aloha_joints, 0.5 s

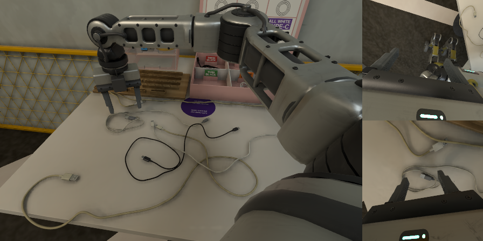R joints 96 34 -96 77 -84 88 62, 534 -192 41, 0 1 -100, -35 -94 -1, 70. L joints 19 147 15 90 152 -116 14, 234 330 412, 0 0 -100, 0 -100 0, 110. Torso joints 229. Base. Head -40 42. Camera 104 -54 359, 57 -48 -67, -64 -77 0
[0.327, 2.564, 0.256, 1.573, 2.658, -2.024, 0.242, 1.00, 1.668, 0.596, -1.675, 1.336, -1.474, 1.532, 1.090, 0.64, 0.229, 0.000, 0.000, 0.000, -0.696, 0.733]

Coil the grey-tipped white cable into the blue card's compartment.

[0.328, 2.563, 0.256, 1.574, 2.657, -2.023, 0.242, 1.00, 1.674, 0.581, -1.687, 1.310, -1.465, 1.530, 2.229, 0.64, 0.229, 0.000, 0.000, 0.000, -0.695, 0.732]
